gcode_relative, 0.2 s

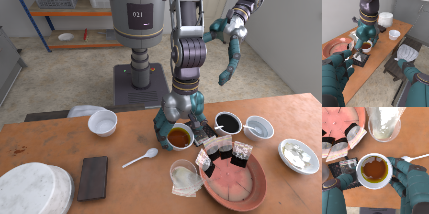R 871 80 44, 24 1 -97, 6 -100 1, 98, tips 0 -68 232, 37 48 235, 0 58 235, -37 44 234. L 650 222 221, 52 -63 -57, -77 -64 0, 164, tips 0 98 232, 37 -95 235, 0 -95 235, -37 -95 235. Camera 1149 -87 625, -59 17 -79, 18 98 7

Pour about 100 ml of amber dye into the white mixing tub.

T1 G91 G1 X0.0 Y-0.1 Z0.0 A0.0 B0.0 C0.0 S81.4
T1 M100 (thumb) 0.0 1.1 -0.1
T1 M100 (index) 0.0 -2.8 -0.2
T1 M100 (middle) 0.0 -1.6 0.3
T1 M100 (ring) 0.0 -2.5 0.0
T2 G91 G1 X0.0 Y0.0 Z0.0 A0.0 B0.0 C0.0 S164.6
